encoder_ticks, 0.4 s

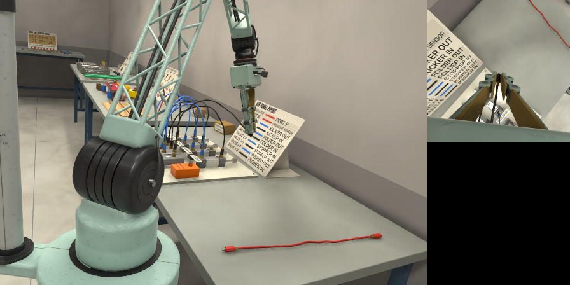R joints 20 28 100 -18 57 109, 682 -326 227, -13 -22 -97, -88 48 1, 13. Torso joints 19. Base. Camera -617 -176 534, 96 -1 -29, 3 -99 13
2273,2362,3183,1847,2697,3291,13,19,0,0,2048

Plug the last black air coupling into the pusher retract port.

2334,2393,3077,2178,2701,3023,0,19,0,0,2048
